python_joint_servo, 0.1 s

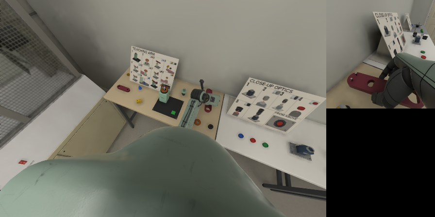R joints 10 13 105 -31 -81 85, 661 -195 89, 54 1 -84, 2 -100 0, 25, tips 20 25 148, 20 86 150, 8 54 76, -13 51 68. Torso joints 682. Base. Head 16 60. Camera 94 18 785, 48 13 -87, 27 -96 0
arm.servo_j([0.169, 0.219, 1.836, -0.542, -1.408, 1.482])
arm.gripper.move(0.025)
arm.move_thumb(0.020, 0.025, 0.148)
arm.move_index(0.020, 0.086, 0.150)
arm.move_middle(0.008, 0.054, 0.076)
arm.move_ring(-0.013, 0.051, 0.068)
torso.move(0.682)
base.move(0.000, 0.000, 0.000)
head.move(0.274, 1.049)

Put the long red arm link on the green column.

arm.servo_j([0.189, 0.217, 1.963, -0.422, -1.450, 1.288])
arm.gripper.move(0.011)
arm.move_thumb(0.023, 0.055, 0.140)
arm.move_index(0.025, 0.055, 0.141)
arm.move_middle(0.008, 0.054, 0.077)
arm.move_ring(-0.014, 0.051, 0.067)
